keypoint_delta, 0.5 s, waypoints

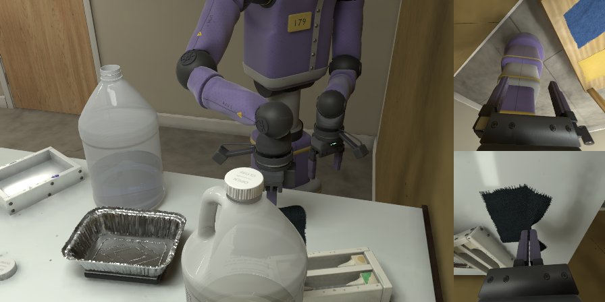R 73 507 665, 0 100 0, 14 0 99, 2. L 229 596 922, 0 100 0, -88 0 -48, 68. Camera 1428, -1 50 86, 100 2 0

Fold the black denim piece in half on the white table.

R498510474500500505499500496 L500500500500500499500500499
